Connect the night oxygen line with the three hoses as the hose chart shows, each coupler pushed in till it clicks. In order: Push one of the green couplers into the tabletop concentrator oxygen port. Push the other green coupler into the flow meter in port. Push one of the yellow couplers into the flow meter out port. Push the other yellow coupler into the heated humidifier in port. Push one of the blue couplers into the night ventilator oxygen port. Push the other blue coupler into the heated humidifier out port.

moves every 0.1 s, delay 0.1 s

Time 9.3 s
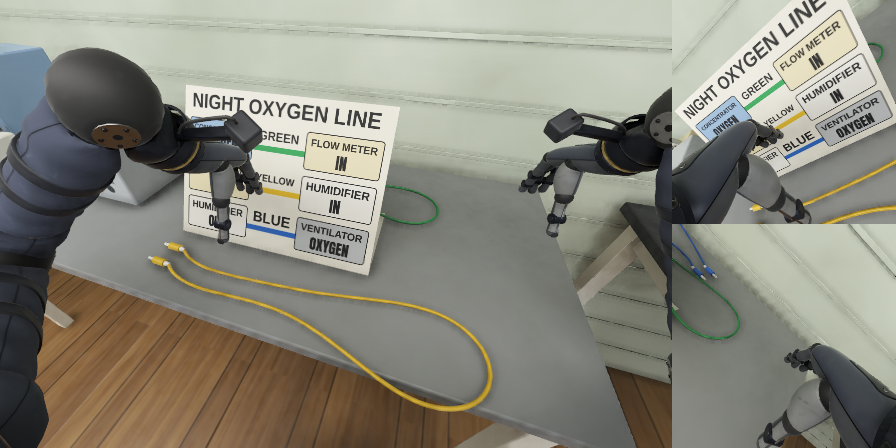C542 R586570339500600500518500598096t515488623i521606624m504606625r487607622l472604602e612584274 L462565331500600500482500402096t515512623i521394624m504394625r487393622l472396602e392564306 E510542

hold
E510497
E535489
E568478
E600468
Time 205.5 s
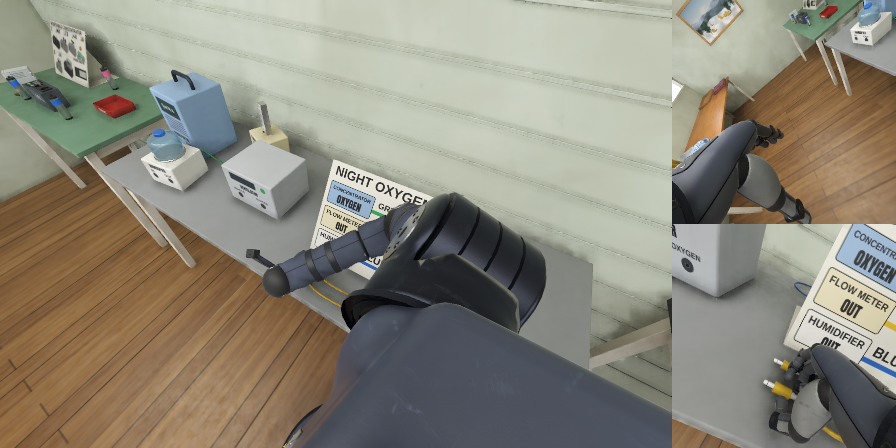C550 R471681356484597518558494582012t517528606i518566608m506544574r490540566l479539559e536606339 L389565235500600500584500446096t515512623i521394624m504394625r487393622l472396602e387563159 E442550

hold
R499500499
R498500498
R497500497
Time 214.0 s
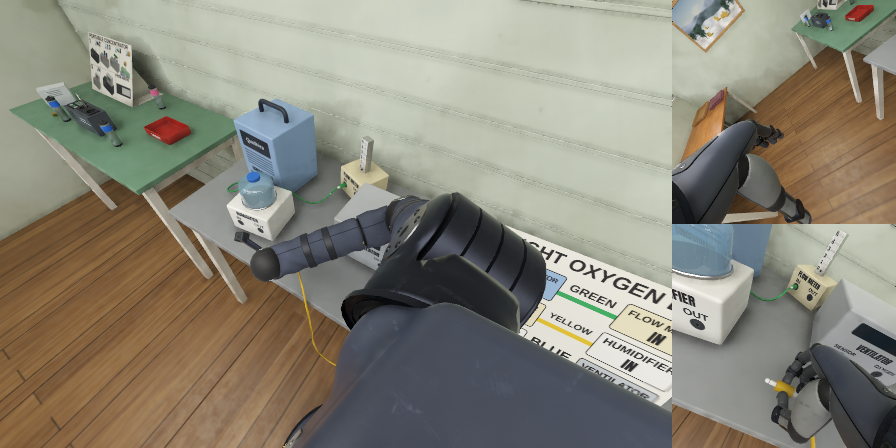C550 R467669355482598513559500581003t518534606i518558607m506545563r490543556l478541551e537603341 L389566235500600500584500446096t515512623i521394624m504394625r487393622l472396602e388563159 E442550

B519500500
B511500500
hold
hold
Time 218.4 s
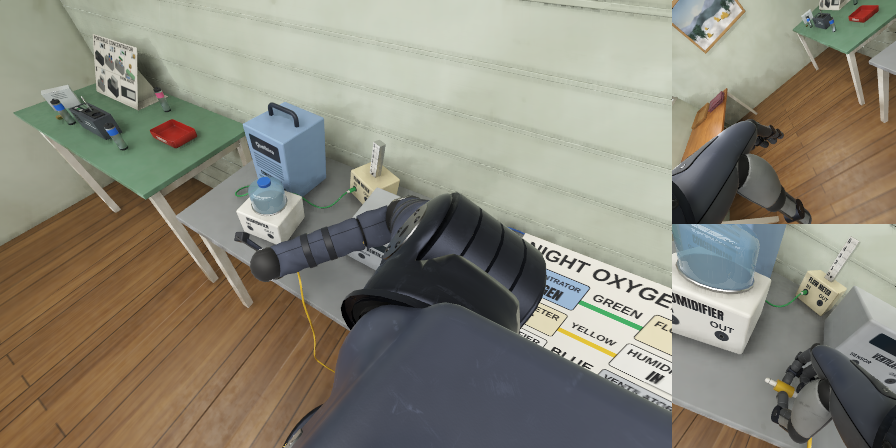C550 R467668355482598513559500581003t518534606i518558608m506545563r490543556l478541551e537603342 L389565235500600500584500446096t515512623i521394624m504394625r487393622l472396602e387563159 E442550

hold
hold
hold
hold
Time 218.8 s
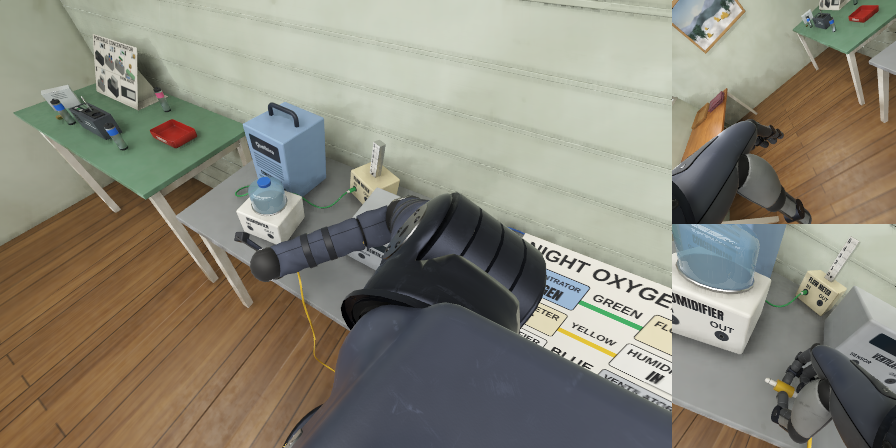C550 R467668355482598513559500581003t518534606i518558608m506545563r490543556l478541551e537603342 L389565235500600500584500446096t515512623i521394624m504394625r487393622l472396602e387563159 E442550

hold
hold
hold
hold
hold
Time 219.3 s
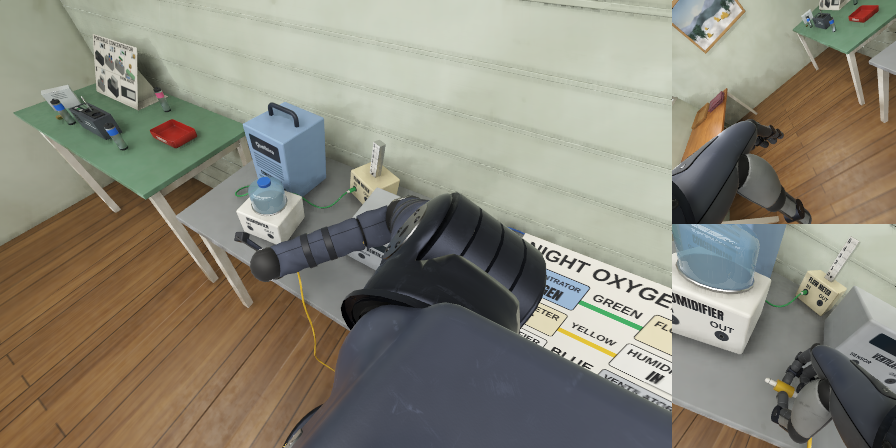C550 R467668355482598513559500581003t518534606i518558608m506545563r490543556l478541551e537603342 L389565235500600500584500446096t515512623i521394624m504394625r487393622l472396602e387563159 E442550

hold
hold
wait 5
R503498505500504500500
R505496511500508500500
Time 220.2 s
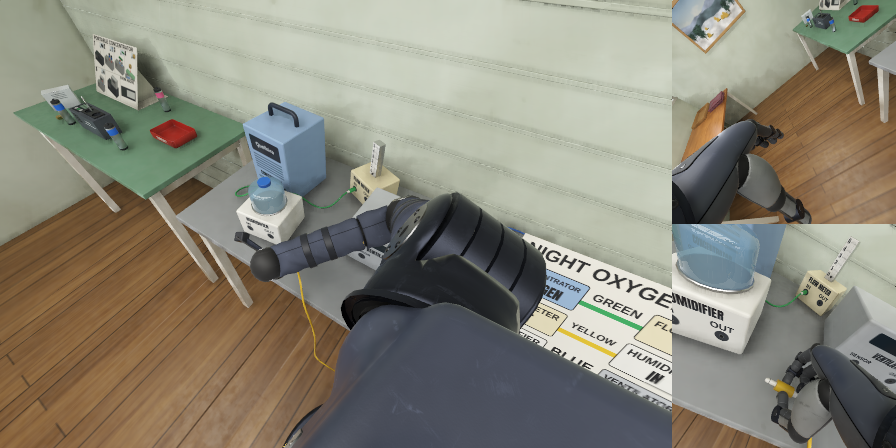C550 R467668355482598513559500581003t518534606i518558608m506545563r490543556l478541551e537603342 L389565235500600500584500446096t515512623i521394624m504394625r487393622l472396602e387563159 E442550

R507494517500512500500
R509493522500515500500
R510493523500517500500
R509492523500517500500
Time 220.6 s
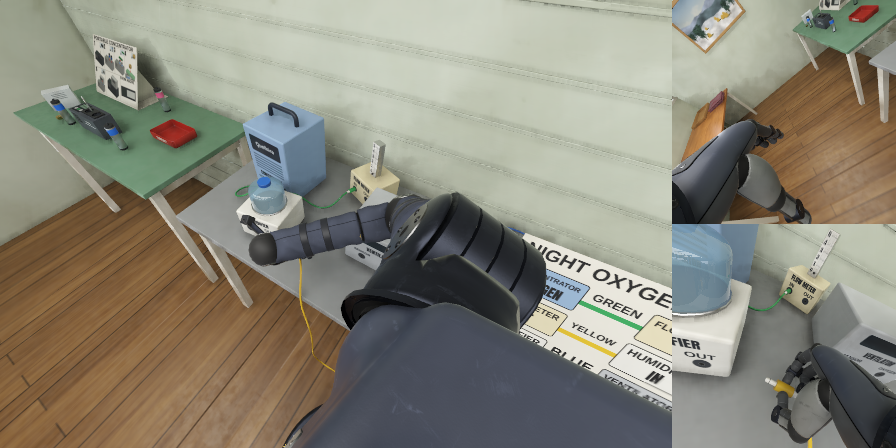C550 R470666364485597516574500567003t518534606i518558608m506545563r490543556l478541551e537603342 L389565235500600500584500446096t515512623i521394624m504394625r487393622l472396602e387563159 E442550

R509492523500516500500
R509493524500516500500
R510494524500516500500e495495505
R511494523500516501500
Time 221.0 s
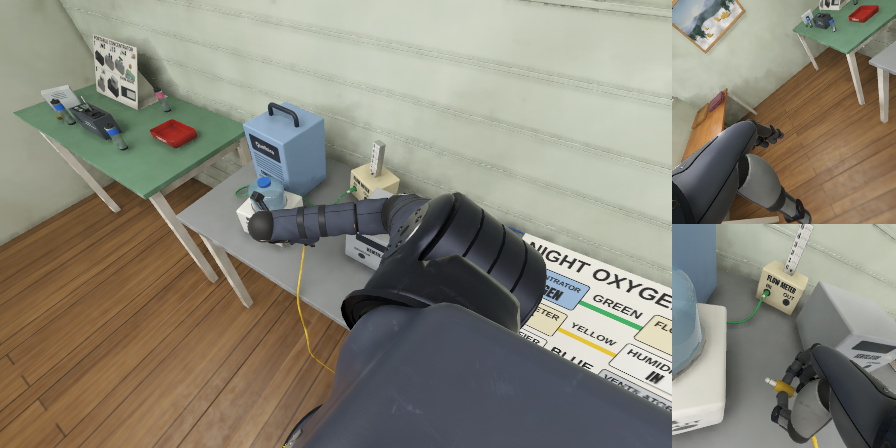C550 R475663374489597520588500547003t518534606i518558608m506545563r490543556l478541551e535602343 L389565235500600500584500446096t515512623i521394624m504394625r487393622l472396602e387563159 E442550

R512493522500516501500
R513494520499515501500
R508497512499509501500
R503499504500503500500
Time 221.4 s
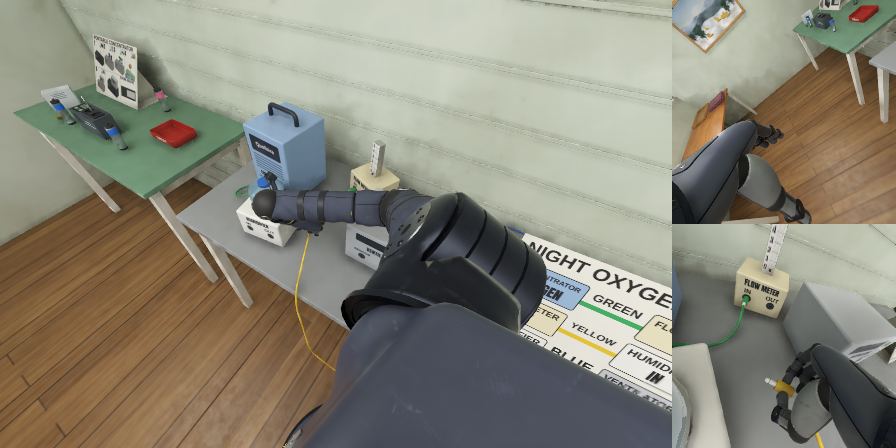C550 R480660383492598521597502526003t518534606i518558608m506545563r490543556l478541551e534600345 L389565235500600500584500446096t515512623i521394624m504394625r487393622l472396602e387563159 E442550

hold
hold
hold
hold
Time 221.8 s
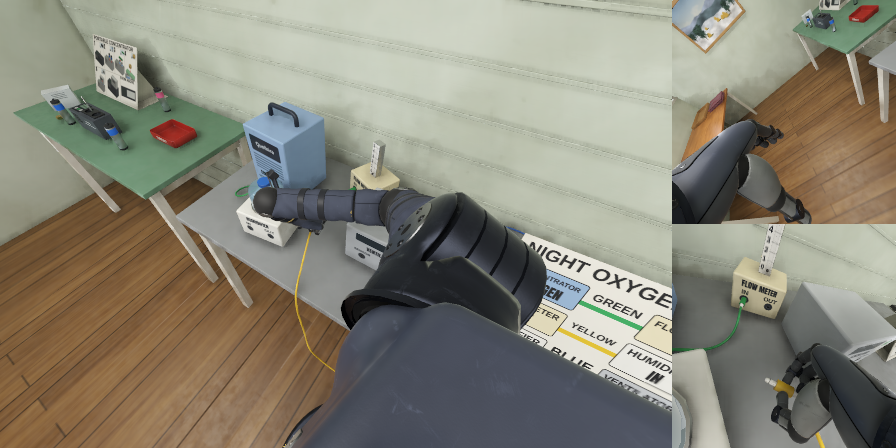C550 R480660383493598521597502525003t518534606i518558608m506545563r490543556l478541551e534600345 L389565235500600500584500446096t515512623i521394624m504394625r487393622l472396602e387563159 E442550

hold
hold
R507498509500507501500
R514496519499513501500
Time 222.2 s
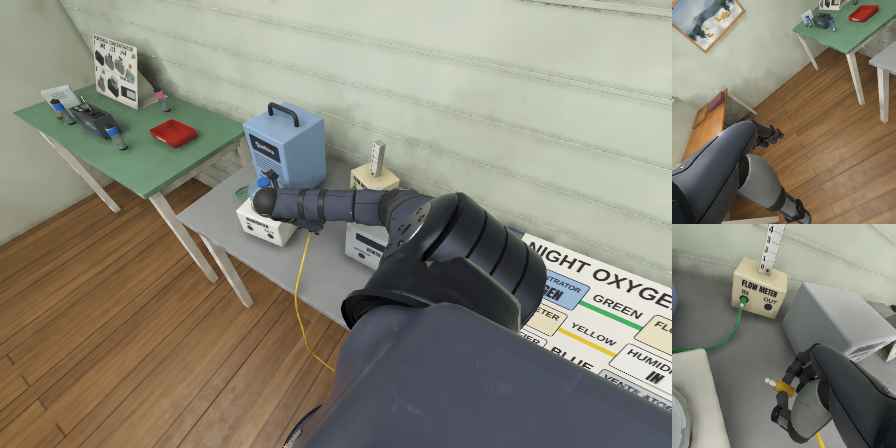C550 R480660384493598521597502524003t518534606i518558608m506545563r490543556l478541551e534600345 L389565235500600500584500446096t515512623i521394624m504394625r487393622l472396602e387563159 E442550

R517495522499516501500
R518494521500516501500
R519495520500516501500
R518496520499515501500
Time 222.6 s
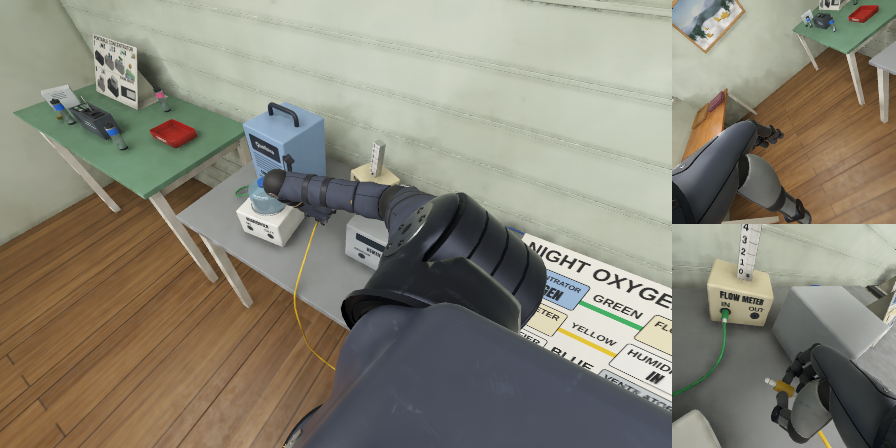C550 R488658393496598522600504500003t518534606i518558608m506545563r490543556l478541551e533599346 L389565235500600500584500446096t515512623i521394624m504394625r487393622l472396602e387563159 E442550

R515497516499513501500
R512497512500510501500
R507498507t500509495i501492496
hold
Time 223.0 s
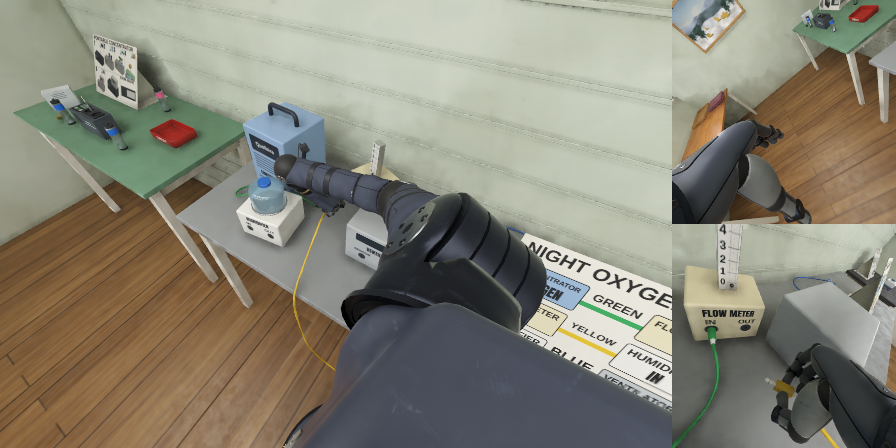C550 R495657399498598521598506482003t518534606i518558608m506545563r490543556l478541551e533597347 L389565235500600500584500446096t515512623i521394624m504394625r487393622l472396602e387563159 E442550

hold
hold
hold
R500500500500501500500
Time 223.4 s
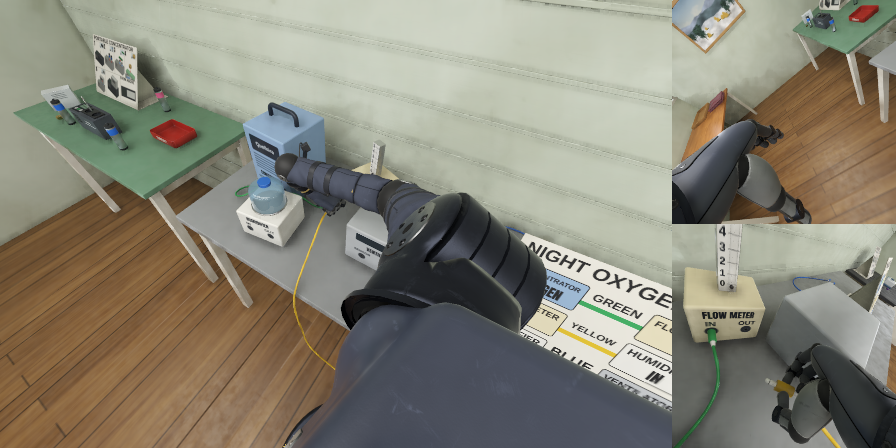C550 R495657400498598521598506482002t517534606i518558608m506545563r490543556l478541551e533597347 L389565235500600500584500446096t515512623i521394624m504394625r487393622l472396602e387563159 E442550

hold
hold
hold
R501500499
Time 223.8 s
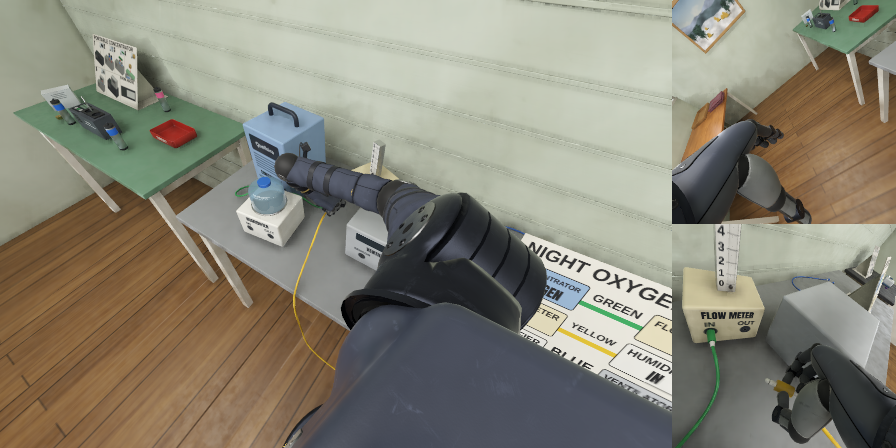C550 R495657400499598521598506481002t517534606i518558608m506545563r490543556l478541551e532597347 L389565235500600500584500446096t515512623i521394624m504394625r487393622l472396602e387563159 E442550

Re502497502 B501500500
hold
R501499500 B502500500
R503500499 B502500500
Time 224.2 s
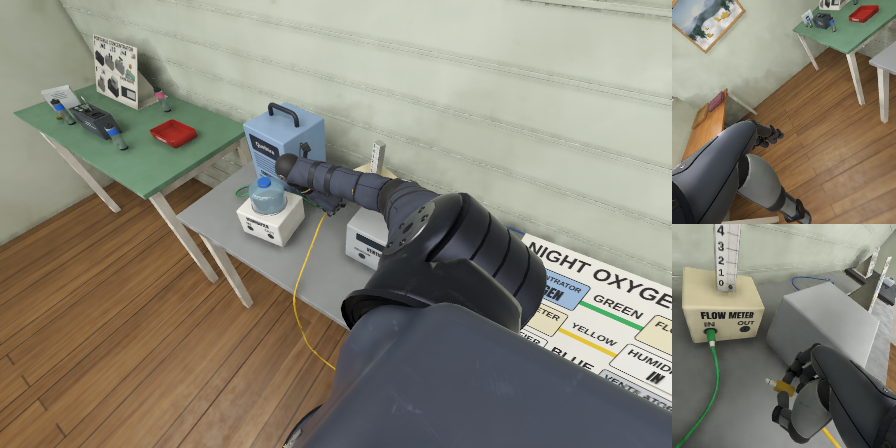C550 R495657399498598521598506482002t517534606i518558608m506545563r490543556l478541551e533596347 L389565235500600500584500446096t515512623i521394624m504394625r487393622l472396602e387563159 E442550

R503500498 B503500500
R503500498 B503500500
R503500498 B504500500
R503500498 B504500500
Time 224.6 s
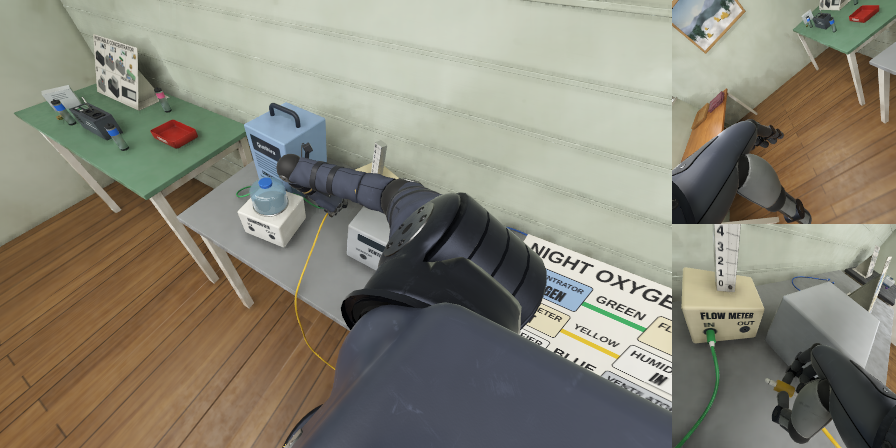C550 R496657399498598521598506481002t517534606i518558608m506545563r490543556l478541551e535596347 L389565235500600500584500446096t515512623i521394624m504394625r487393622l472396602e387563159 E442550

R504500498 B505500500
R505500497 B505500500
R505500497 B506500500
R505499497 B506500500
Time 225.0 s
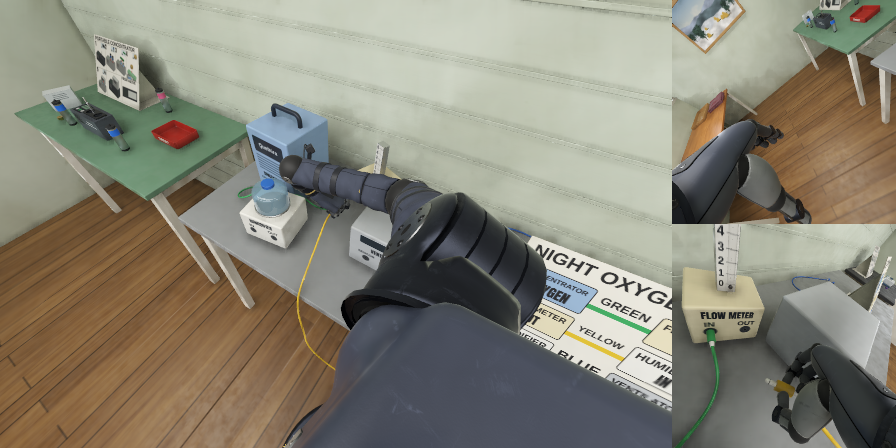C550 R498657398498598521598506482002t517534606i518558608m506545563r490543556l478541551e537596347 L389565235500600500584500446096t515512623i521394624m504394625r487393622l472396602e387563159 E442550

R505499497 B507500500
R506500496 B507500500
R507501496 B507500500
R507500496 B508500500
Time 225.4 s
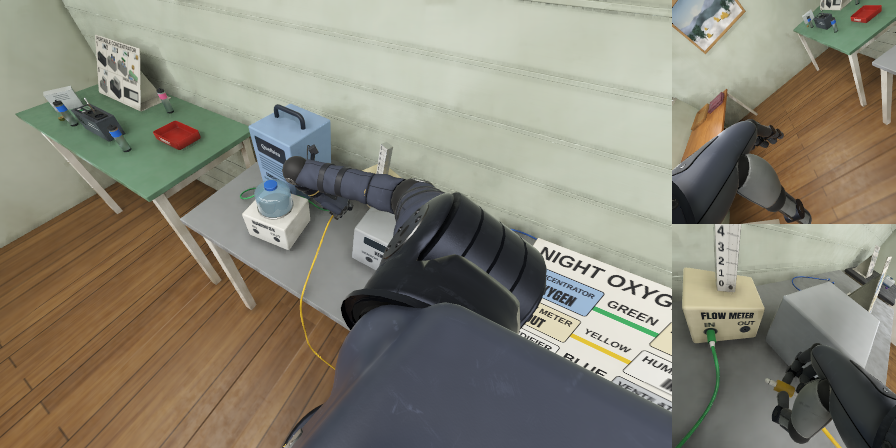C550 R500657396498598521598506481002t517534606i518558608m506545563r490543556l478541551e540596347 L389565235500600500584500446096t515512623i521394624m504394625r487393622l472396602e387563159 E442550

R507499496 B509500500
R507500495 B509500500
R507500495 B509500500
R508500495 B509500500
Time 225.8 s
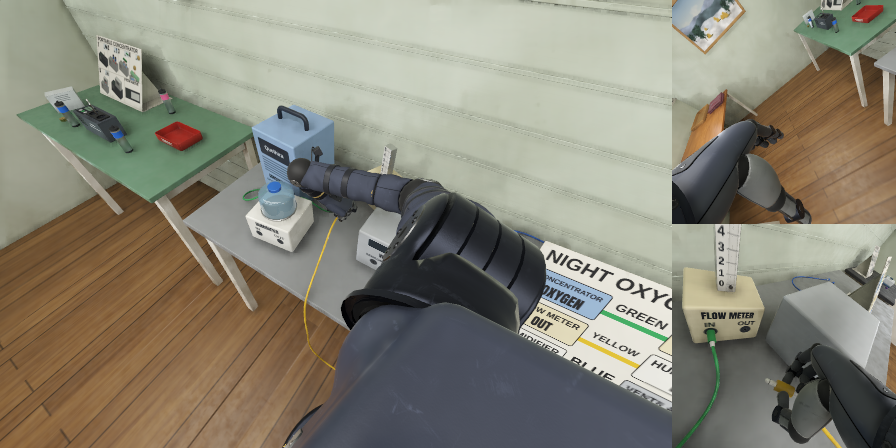C550 R503657394498598521598506481002t517534606i518558608m506545563r490543556l478541551e544595346 L389565235500600500584500446096t515512623i521394624m504394625r487393622l472396602e387563159 E442550

R509500495 B510500500
R509500494 B511500500
R509500494 B511500500
R509500494 B511500500
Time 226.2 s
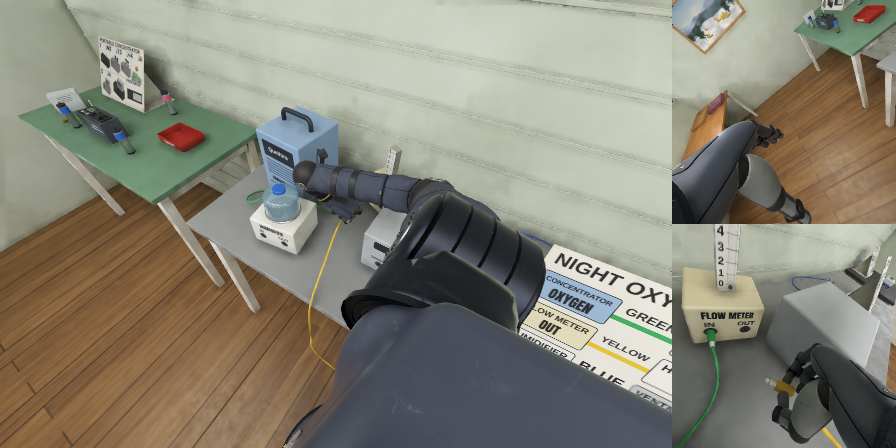C550 R507657392498598521598506481002t517534606i518558608m506545563r490543556l478541551e548595345 L389565235500600500584500446096t515512623i521394624m504394625r487393622l472396602e387563159 E442550

R510500494 B511500500
R511500493 B512500500
R511500493 B513500500
R510499494e511491500 B513500500
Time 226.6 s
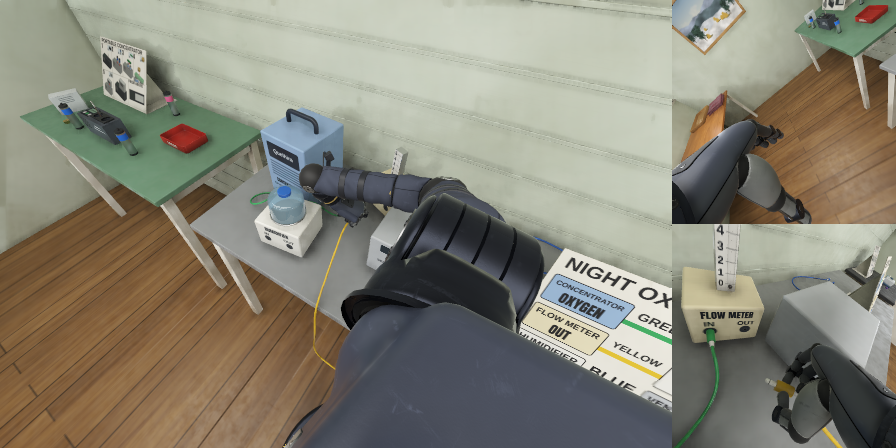C550 R512657389498598521598506482002t517534606i518558608m506545563r490543556l478541551e553593344 L389565235500600500584500446096t515512623i521394624m504394625r487393622l472396602e387563159 E442550

R510500494 B513500500
R512500493 B513500500
R512500492 B513500500
R512500492 B514500500
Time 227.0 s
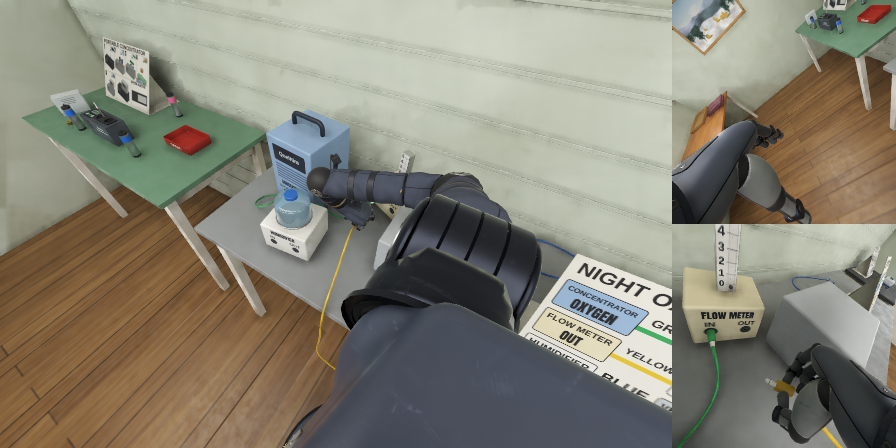C550 R517657386499598522598506481002t517534606i518558608m506545563r490543556l478541551e559590343 L389566235500600500584500446096t515512623i521394624m504394625r487393622l472396602e388563159 E442550

R512500492e512498495 B515500500
R511500493e512501493 B515500500
R512500493e512501492 B515500500
R513499492t502508496 B515500500
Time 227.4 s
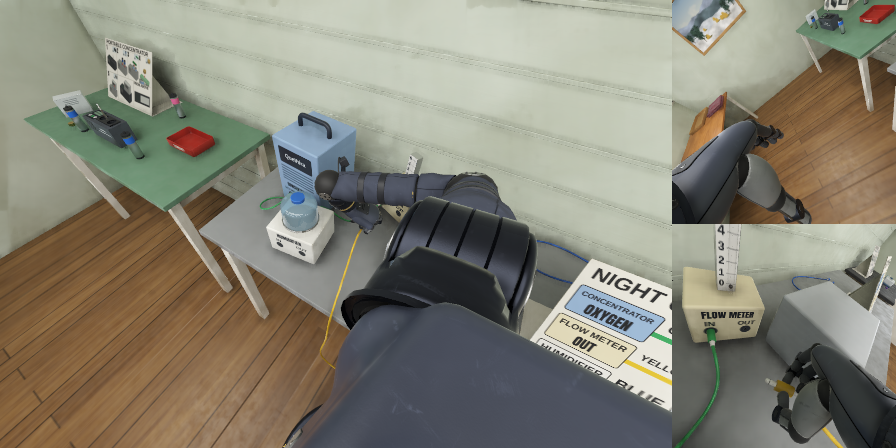C550 R522657382498598521598506482002t517534606i518558608m506545563r490543556l478541551e564588341 L389565235500600500584500446096t515512623i521394624m504394625r487393622l472396602e388563159 E442550

R514500491e512500492 B515500500
R513500491 B515500500
R513500491e512500491 B516500500
R513500492 B516500500
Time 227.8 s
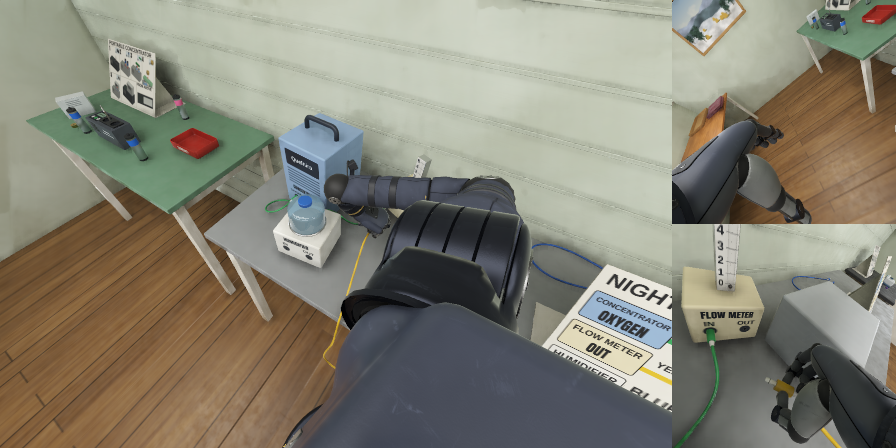C550 R527657379498598522598506482002t518534606i518558608m506545563r490543556l478541551e570587338 L389565235500600500584500446096t515512623i521394624m504394625r487393622l472396602e387563159 E442550

R514501492e512499491 B516500500
R514500492 B516500500
R514499491 B517500500
R514500491 B517500500
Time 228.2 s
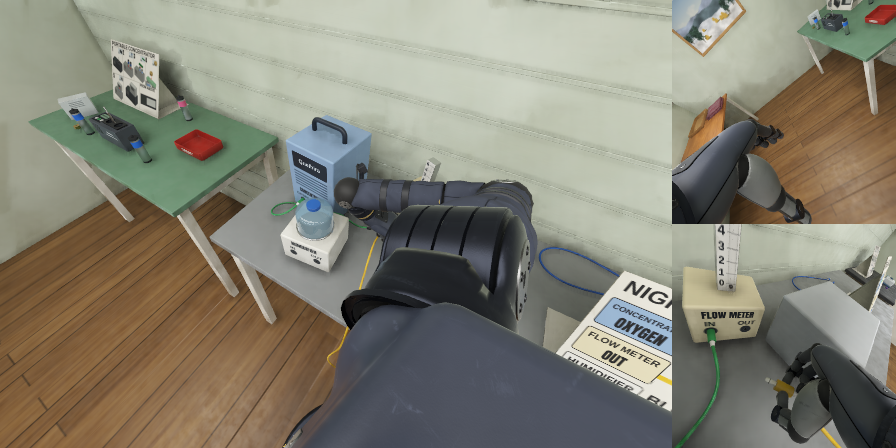C550 R533657375498598521598506482002t518534606i518558608m506545563r490543556l478541551e575586334 L389565235500600500584500446096t515512623i521394624m504394625r487393622l472396602e388563159 E442550

R514501491 B517500500
R514500491 B517500500
R515499491 B517500500
R515500490 B517500500
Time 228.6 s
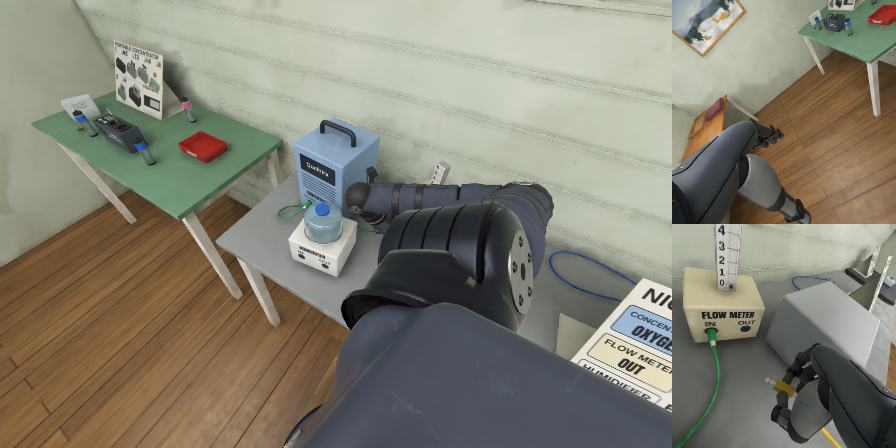C550 R540657371498598521598506482002t518534606i518558608m506545563r490543556l478541551e581584330 L389565235500600500584500446096t515512623i521394624m504394625r487393622l472396602e388563159 E442550

R515500490 B518500500
R514500491 B518500500
R514500492 B518500500
R515500491 B517500500
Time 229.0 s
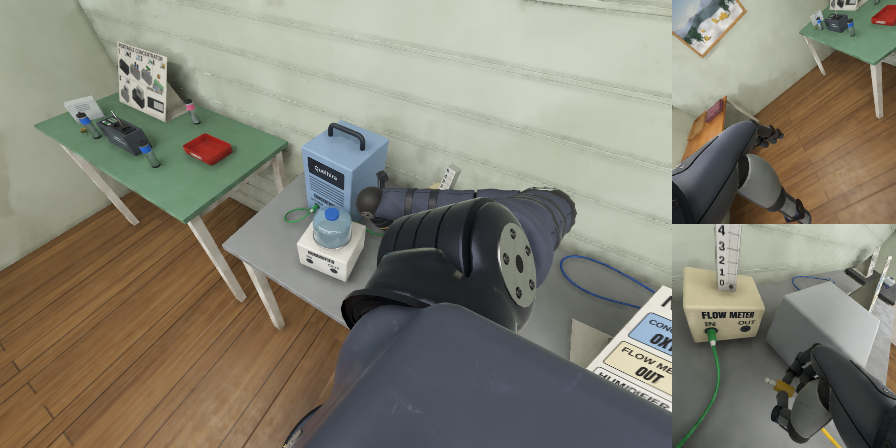C550 R545657367498598521598506482002t518534606i518558608m506545563r490543556l478541551e585583325 L389565235500600500584500446096t515512623i521394624m504394625r487393622l472396602e387563159 E442550

R515500490e511493489 B517500499
R515500490 B518500499
R515500490 B518500500
R515500491 B518500500
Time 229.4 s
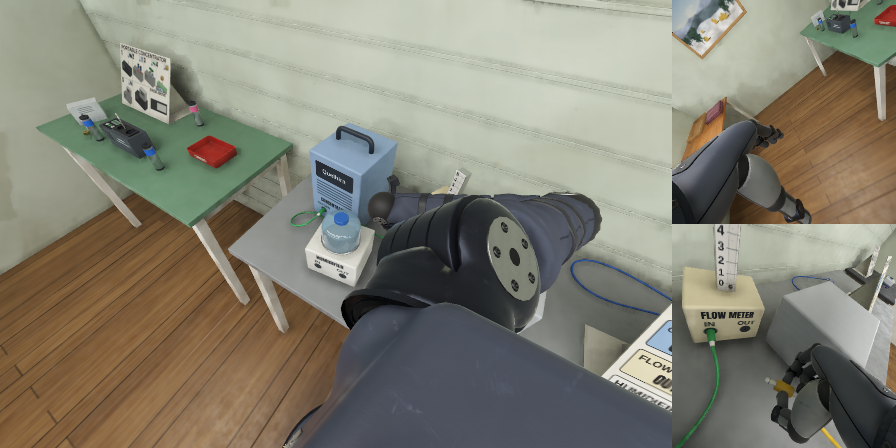C550 R552657363498598521598506481002t518534606i518558608m506545563r490543556l478541551e591580319 L389565235500600500584500446096t515512623i521394624m504394625r487393622l472396602e387563159 E442550

R514500491 B518500500
R515500491 B517500500
R515500491e509492488 B517500500
R515500490 B518500500
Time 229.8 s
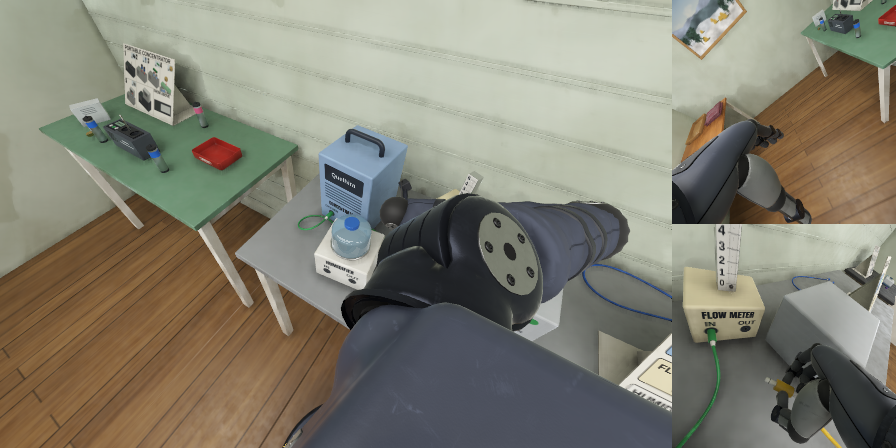C550 R559657359498598521598506481002t518534606i518558608m506545563r490543556l478541551e595579313 L389565235500600500584500446096t515512623i521394624m504394625r487393622l472396602e388563159 E442550

R515500490 B518500500
R514499492 B517500500
R514499492e507500481 B517500500
R515500491e506505476 B517500500
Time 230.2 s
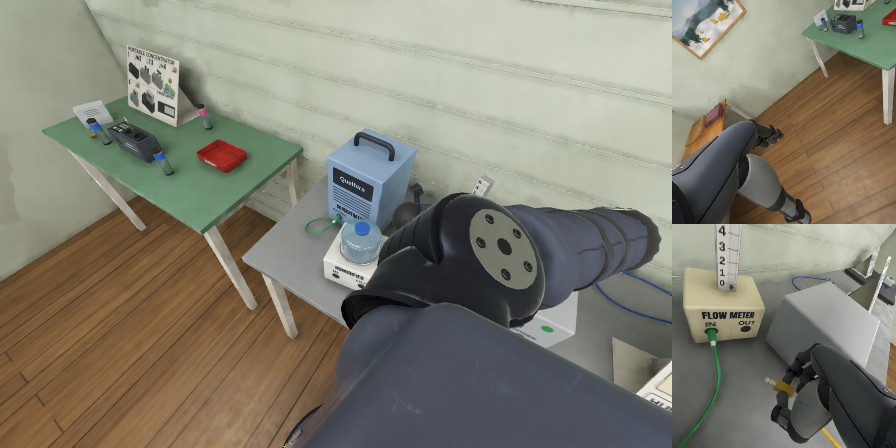C550 R566657355498598521598506482002t518534606i518558608m506545563r490543556l478541551e599576307 L389566235500600500584500446096t515512623i521394624m504394625r487393622l472396602e388563159 E442550

R515500490e505507474 B517500500
R514500491e504507474 B517500500
R514500492e503507474 B517500500
R513500491e502506474 B517500500
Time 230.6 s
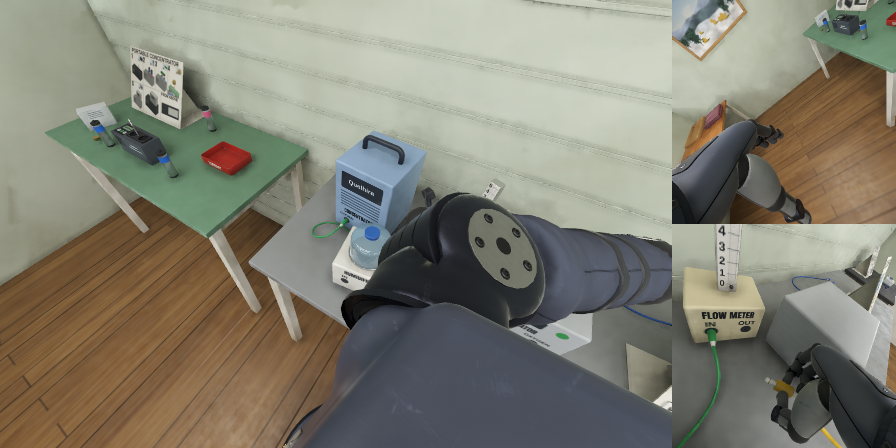C550 R572657351498598521598506481002t518534606i518558608m506545563r490543556l478541551e601578296 L389565235500600500584500446096t515512623i521394624m504394625r487393622l472396602e387563159 E442550

R514500491e501506474 B516500500
R514500491e500506475 B516500500
R513500491e500506476 B516500500
R513500492e499505477 B516500500
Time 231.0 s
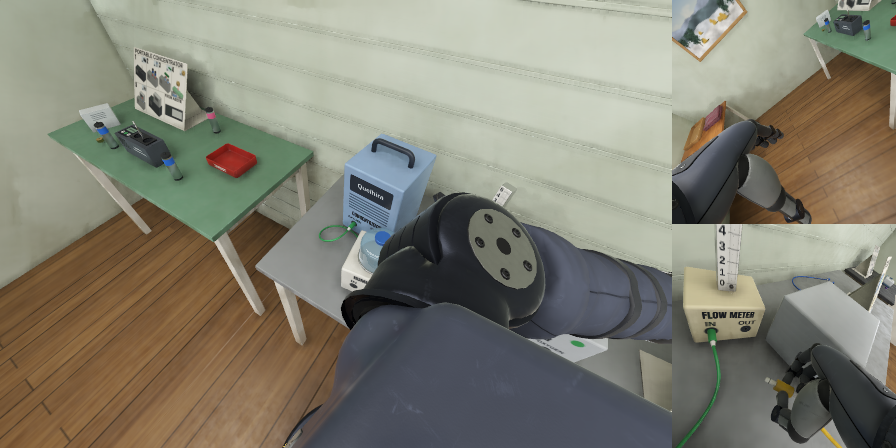C550 R578657347498598521598506481002t518534606i518558608m506545563r490543556l478541551e602581284 L389565235500600500584500446096t515512623i521394624m504394625r487393622l472396602e388563159 E442550

R513500492e498504478 B516500500
R513500492e498503479 B515500500
R513500492e497503480 B515500500
R513499492e497503480 B515500500
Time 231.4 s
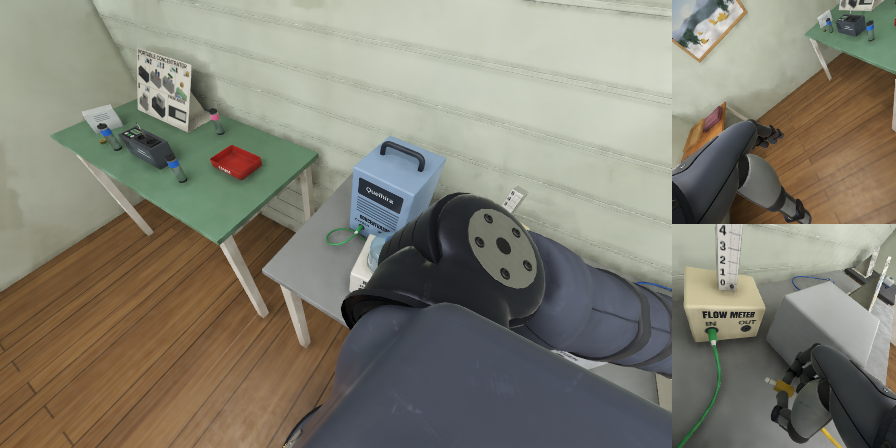C550 R584657343498598521598506482002t518534606i518558608m506545563r490543556l478541551e601583275 L389565235500600500584500446096t515512623i521394624m504394625r487393622l472396602e388563159 E442550

R512500492e496503481 B515500500
R512500493e496503482 B514500500
R512500493e496502483 B514500500
R512500492e496502484 B514500500
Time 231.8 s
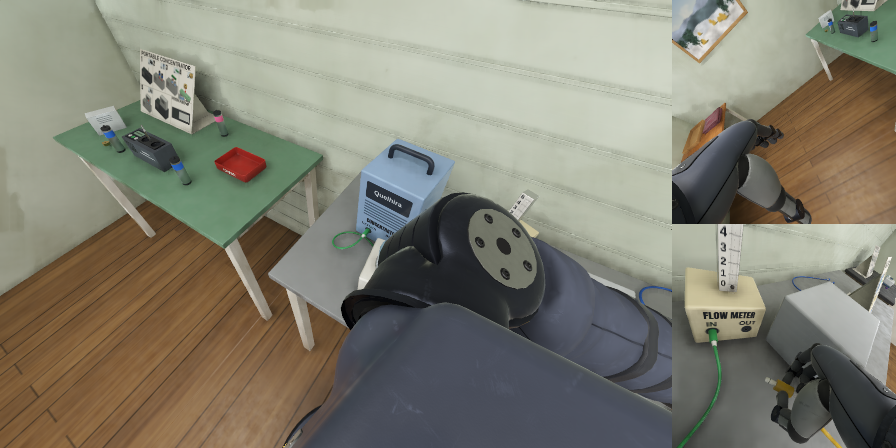C550 R589657340498598521598506482002t519534606i518558608m506545563r490543556l478541551e599584266 L389566235500600500584500446096t515512623i521394624m504394625r487393622l472396602e388563159 E442550

R511500493e496502485 B513500500
R510500493e496501486 B513500500
R511500493e496501486 B513500500
R511500494 B512500500
